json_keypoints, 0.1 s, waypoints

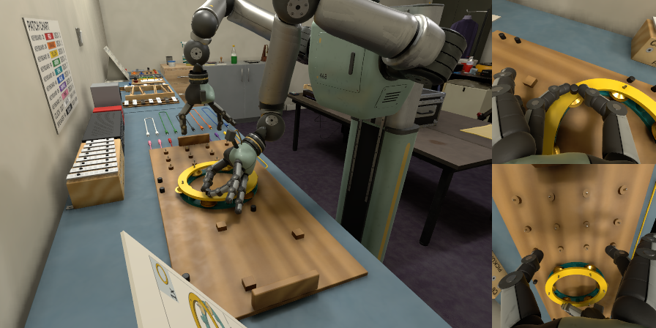R 506 -193 937, 0 0 -100, -100 9 0, 100, tips 0 -60 145, 23 100 131, 0 58 147, -23 103 129. L 583 97 878, 84 21 -50, 26 -97 3, 10, tips 0 15 144, 23 -90 138, 0 -12 147, -23 -93 137. Base. Camera 769 685 1239, -39 -81 -43, -90 44 0
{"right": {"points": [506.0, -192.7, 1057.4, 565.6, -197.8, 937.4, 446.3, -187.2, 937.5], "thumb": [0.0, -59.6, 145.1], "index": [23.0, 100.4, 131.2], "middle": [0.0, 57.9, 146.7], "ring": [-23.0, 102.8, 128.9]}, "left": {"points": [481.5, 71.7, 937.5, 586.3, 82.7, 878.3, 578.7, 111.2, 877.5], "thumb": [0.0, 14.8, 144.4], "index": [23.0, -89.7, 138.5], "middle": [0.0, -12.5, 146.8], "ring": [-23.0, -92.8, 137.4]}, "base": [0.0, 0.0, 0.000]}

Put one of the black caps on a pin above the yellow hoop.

{"right": {"points": [506.0, -191.7, 1057.6, 565.5, -197.5, 937.6, 446.2, -185.7, 937.7], "thumb": [0.0, -60.0, 145.1], "index": [23.0, 103.4, 128.2], "middle": [0.0, 58.3, 146.7], "ring": [-23.0, 102.7, 129.0]}, "left": {"points": [481.6, 71.7, 935.8, 585.1, 87.3, 876.4, 580.0, 106.6, 875.8], "thumb": [0.0, 11.9, 143.3], "index": [23.0, -89.8, 138.4], "middle": [0.0, -7.6, 144.9], "ring": [-23.0, -94.6, 135.6]}}
